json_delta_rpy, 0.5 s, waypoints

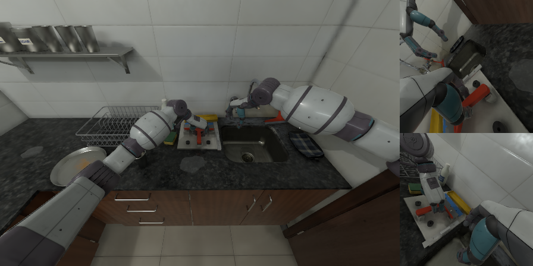R 780 -196 191, 0 0 -100, 91 42 0, 62, tips 21 17 153, 34 99 154, 9 99 155. L 816 3 66, 27 1 -96, -1 100 1, 18, tips 21 -39 152, 31 -77 154, 6 -77 154. Base. Head 0 42. Camera 180 0 645, 74 0 -67, 0 -100 0

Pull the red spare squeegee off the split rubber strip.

{"right": {"position": {"x": -0.3, "y": -0.6, "z": 0.4}, "rotation": {"roll": -0.3, "pitch": 0.2, "yaw": 0.3}, "grip": 0.53, "thumb": {"thumb_x": 0.2, "thumb_y": -0.3, "thumb_z": 0.0}, "index": {"index_x": 0.0, "index_y": -0.5, "index_z": -0.1}, "middle": {"middle_x": 0.0, "middle_y": 0.2, "middle_z": 0.1}}, "left": {"position": {"x": -26.2, "y": -0.6, "z": 0.6}, "rotation": {"roll": 0.0, "pitch": -2.5, "yaw": -0.5}, "grip": 0.02, "thumb": {"thumb_x": 5.3, "thumb_y": -39.4, "thumb_z": -17.3}, "index": {"index_x": -2.2, "index_y": 26.3, "index_z": -10.8}, "middle": {"middle_x": 0.5, "middle_y": 13.8, "middle_z": -6.0}}, "base": {"forward": -0.5, "left": 0.1, "turn_left": 0.0}}
